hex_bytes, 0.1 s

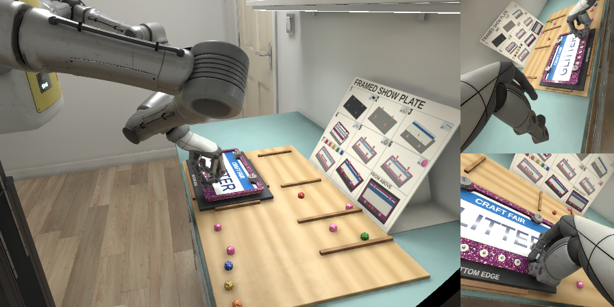R -92 440 869, -3 100 1, 100 3 -5, 2, tips 17 40 132, 26 59 133, 7 58 131, -11 46 60. L -197 288 1235, 0 100 0, -84 0 54, 18, tips 16 -27 122, 17 -75 124, 7 -47 80, -11 -43 72. Base. Camera 500, -3 39 92, 100 7 0

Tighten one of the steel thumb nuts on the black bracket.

7FB7FF8028098078E5FFF8068177F48008008007F77EE7F3800800800800800800800800800D3A800800800800800800800800800800800800800800800
